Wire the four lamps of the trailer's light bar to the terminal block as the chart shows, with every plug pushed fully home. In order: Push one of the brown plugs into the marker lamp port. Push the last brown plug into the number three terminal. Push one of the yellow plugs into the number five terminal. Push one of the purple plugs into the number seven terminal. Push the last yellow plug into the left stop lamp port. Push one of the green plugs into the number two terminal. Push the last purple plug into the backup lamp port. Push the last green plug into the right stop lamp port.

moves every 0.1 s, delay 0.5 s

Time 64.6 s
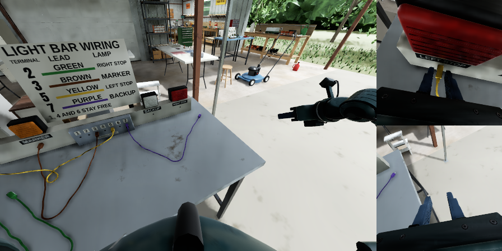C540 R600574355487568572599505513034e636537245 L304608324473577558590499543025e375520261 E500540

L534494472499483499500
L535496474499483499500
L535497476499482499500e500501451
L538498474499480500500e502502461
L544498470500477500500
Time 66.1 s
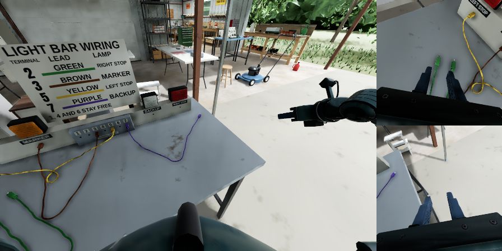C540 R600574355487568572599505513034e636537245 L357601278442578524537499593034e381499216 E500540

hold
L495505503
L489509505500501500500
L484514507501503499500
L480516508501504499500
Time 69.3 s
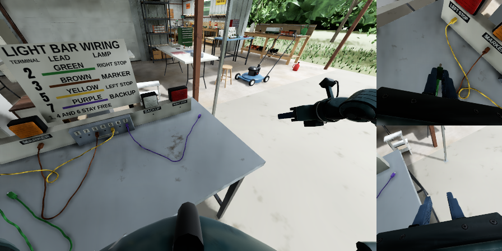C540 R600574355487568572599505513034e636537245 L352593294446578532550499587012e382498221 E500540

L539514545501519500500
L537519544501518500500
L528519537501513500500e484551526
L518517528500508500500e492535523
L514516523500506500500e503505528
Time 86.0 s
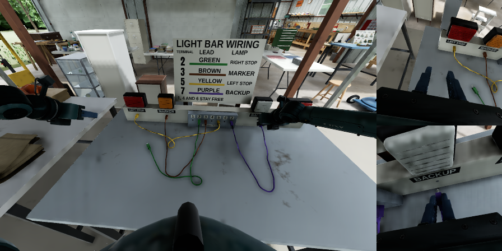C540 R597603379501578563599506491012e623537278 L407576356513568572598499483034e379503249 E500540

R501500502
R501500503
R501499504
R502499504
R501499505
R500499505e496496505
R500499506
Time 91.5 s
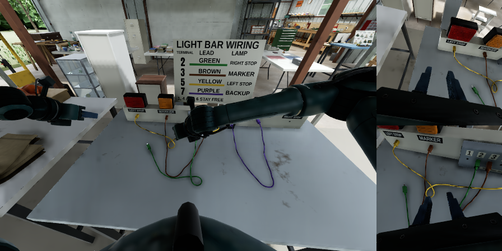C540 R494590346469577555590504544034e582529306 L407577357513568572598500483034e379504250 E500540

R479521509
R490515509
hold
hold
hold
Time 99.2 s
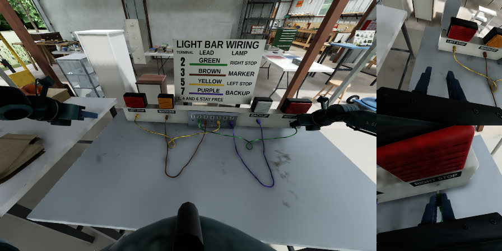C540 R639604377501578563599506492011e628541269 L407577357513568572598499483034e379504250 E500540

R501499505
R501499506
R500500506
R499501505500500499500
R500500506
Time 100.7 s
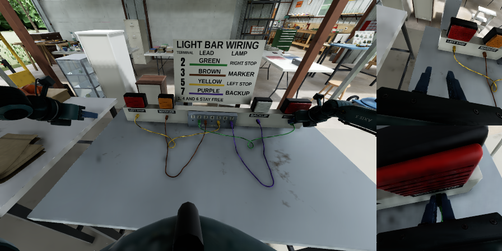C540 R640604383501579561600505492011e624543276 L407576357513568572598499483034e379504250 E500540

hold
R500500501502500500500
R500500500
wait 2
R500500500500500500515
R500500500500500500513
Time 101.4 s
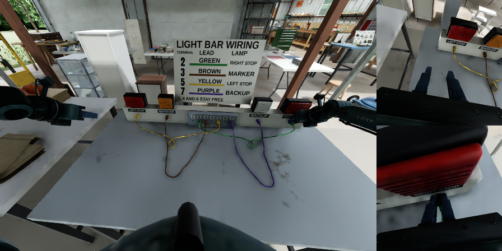C540 R640604383501578562600505492011e625543275 L407577357513568572598499483034e379504250 E500540

hold
hold
R500499499
R499492494
R498485488
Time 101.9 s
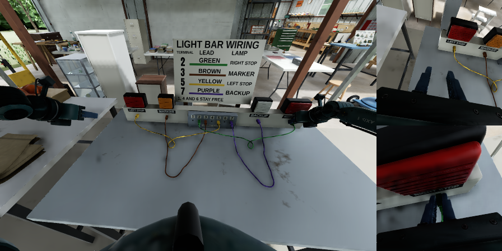C540 R640604383501577563600505492018e625543274 L407577357513568572598499483034e379504250 E500540

R492478480
R485474475501498500509
R474472475503495500500
R466473476504493500500
R461476478505492500500
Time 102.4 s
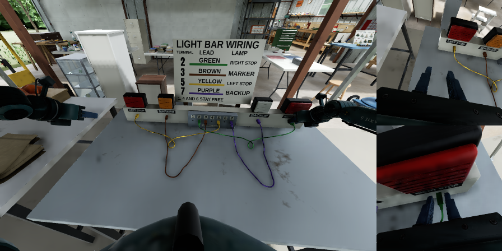C540 R640601381501577563600505492024e626542273 L407577356513568572598499483034e379504250 E500540

R458477479505491500500
R457478480505491501500
R458479481505492501500
R461480482504495501500
R466483482502497500500
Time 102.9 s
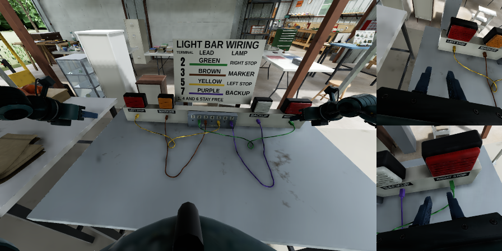C540 R627588368497574567600505499033e633538257 L407577357513568572598499483034e379504250 E500540

R474486486
R481490491
R490495496
R496499499
hold
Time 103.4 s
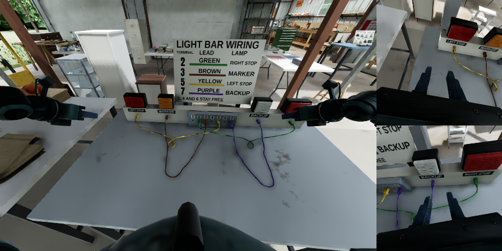C540 R606576358488568572599505512033e636539246 L407577357513568572598499483034e379504250 E500540

hold
hold
hold
hold
hold
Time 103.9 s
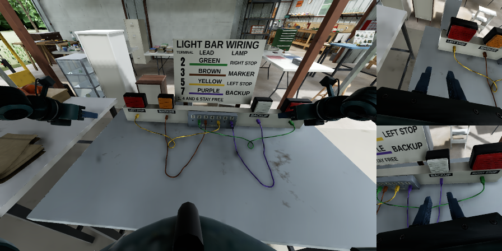C540 R599573355488568572599505513033e636538245 L407577357513568572598499483034e379504250 E500540

hold
hold
hold
hold
hold
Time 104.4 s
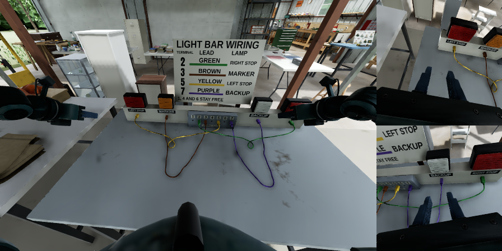C540 R599573355487568572599505513033e636538245 L407577357513568572598499483034e379504250 E500540

done
